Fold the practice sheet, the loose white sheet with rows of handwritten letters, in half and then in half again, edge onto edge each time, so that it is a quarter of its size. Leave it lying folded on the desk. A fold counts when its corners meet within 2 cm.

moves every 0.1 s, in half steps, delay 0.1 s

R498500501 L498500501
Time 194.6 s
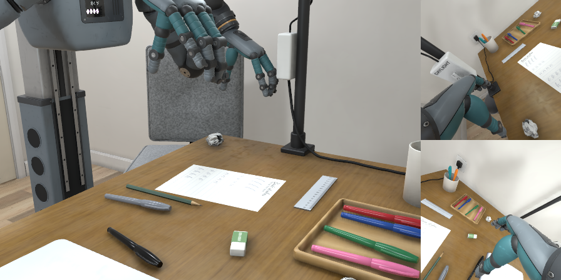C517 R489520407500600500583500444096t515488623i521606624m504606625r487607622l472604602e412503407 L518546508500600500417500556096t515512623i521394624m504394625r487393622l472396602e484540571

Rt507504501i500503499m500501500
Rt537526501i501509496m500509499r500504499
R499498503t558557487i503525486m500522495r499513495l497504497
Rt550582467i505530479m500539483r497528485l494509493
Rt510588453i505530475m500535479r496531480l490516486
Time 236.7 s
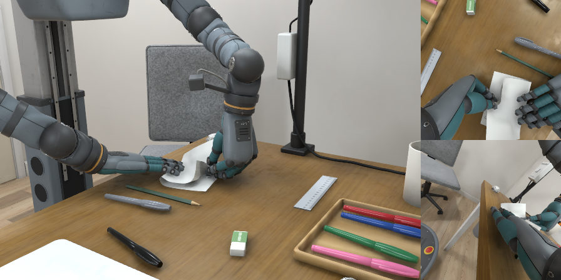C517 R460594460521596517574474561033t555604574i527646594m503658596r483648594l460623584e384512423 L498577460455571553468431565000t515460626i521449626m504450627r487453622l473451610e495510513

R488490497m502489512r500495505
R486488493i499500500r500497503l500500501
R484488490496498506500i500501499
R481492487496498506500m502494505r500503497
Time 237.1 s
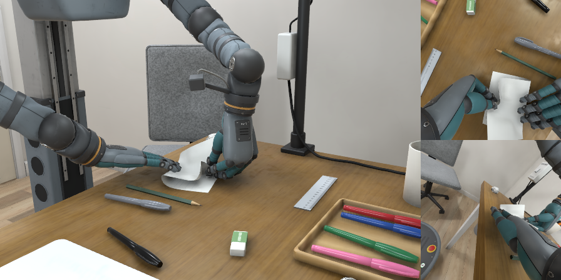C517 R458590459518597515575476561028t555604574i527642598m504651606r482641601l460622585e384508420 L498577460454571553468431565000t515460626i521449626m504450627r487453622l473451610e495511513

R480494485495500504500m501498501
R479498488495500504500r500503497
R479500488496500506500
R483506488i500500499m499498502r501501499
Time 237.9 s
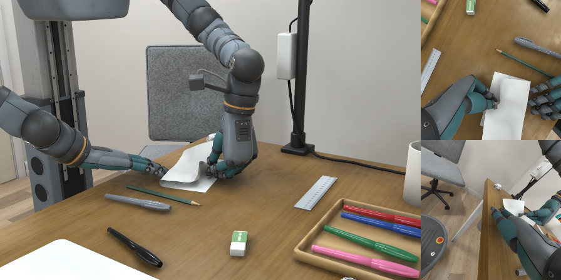C517 R452590454514598512576482563029t555604574i527643596m506652603r483646597l460623586e380504418 L498577460455571553468431565000t515460626i521449626m504450627r487453622l473451610e495510513

R497520499m498496505r499499501
R497518499i500499502m498495506
Ri500499502r499499502
Rm498494507
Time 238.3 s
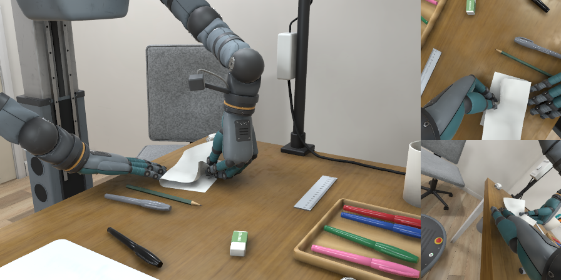C517 R452592454516598513575479563032t555604574i527645594m506657597r483647595l460623586e380506420 L498577460455571553468431565000t515460626i521449626m504450627r487453622l473451610e495510513

Ri500497504m497494508r499497504
Rm497493508
Rm497492509
R496514500m497491510
Rm497491510r500496504l500500499
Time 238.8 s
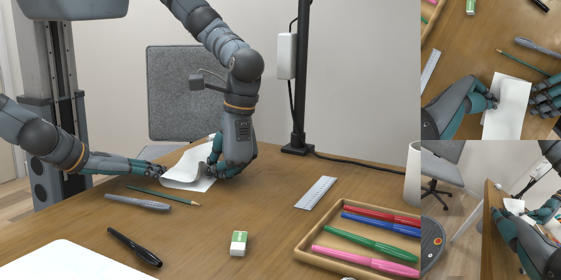C517 R452592454517598513575479563032t555604574i527645595m505656598r482647596l460623586e379507421 L498577460455571553468431565000t515460626i521449626m504450627r487453622l473451610e495510513

hold
Ri500497503m498490511
Rm498490511r500496504 Lt500502500
Ri500497503m498489512
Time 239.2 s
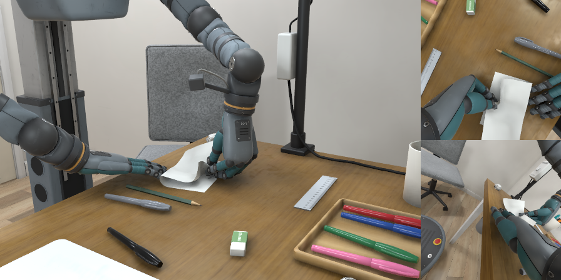C517 R452592454517598514575478563031t555604574i527644596m505655599r482645597l460622585e379507421 L498577460455571553468431565000t515460626i521449626m504450627r487453622l473451610e495510513

Ri500496504m497489512r500496504l499500501 Lt500502500
Rm497488512r500496505l500500501 Lt499502499
Rr500497504 Lt499502500
R494518496i500496504m498488512 Lt499502499
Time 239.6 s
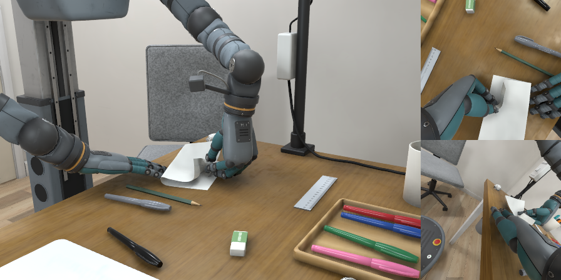C517 R452592454517598514575478563030t555604574i527643597m504654601r482644598l460623585e379507421 L498578461454571554468431565000t514469627i520457623m505456624r487453622l473451610e495511513

Lt499502499
Ri500496504 Lt499502499
Rr501498503 Lt499502499
Ri500496504 Lt499504499
